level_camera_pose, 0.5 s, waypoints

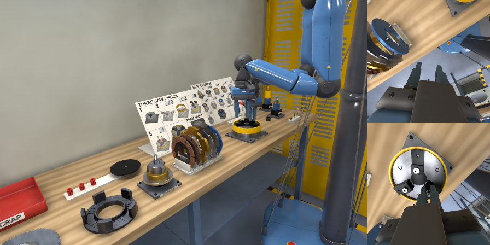R 356 424 1223, 0 100 0, 100 0 -6, 11. L 238 315 974, -1 100 0, 100 1 -5, 38. Base. Camera 533, -2 33 95, 100 7 0
R589606556500600500600500494011 L560579493499600500600501495038 B500500500

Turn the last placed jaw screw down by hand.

R589606556500600500543500410000
